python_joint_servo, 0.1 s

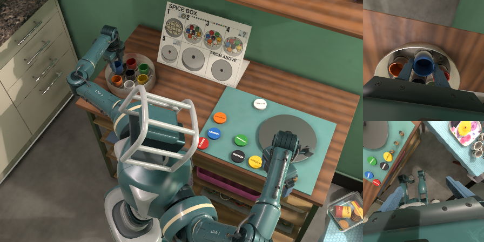R joints -15 139 44 107 141 -92 44, 351 -225 1132, 0 0 -100, 0 -100 0, 110. L joints 92 120 -92 77 -91 90 -98, 122 726 865, 0 0 -100, 82 57 0, 48. Torso joints 305. Base. Camera -147 -690 2348, 22 54 -81, 90 -43 -4
right.servo_j([-0.257, 2.423, 0.772, 1.859, 2.453, -1.614, 0.764])
right.gripper.move(0.110)
left.servo_j([1.601, 2.087, -1.601, 1.344, -1.583, 1.564, -1.712])
left.gripper.move(0.048)
torso.move(0.305)
base.move(0.000, 0.000, 0.000)

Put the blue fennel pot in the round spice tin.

left.servo_j([1.602, 2.086, -1.613, 1.343, -1.582, 1.554, -1.712])
left.gripper.move(0.038)
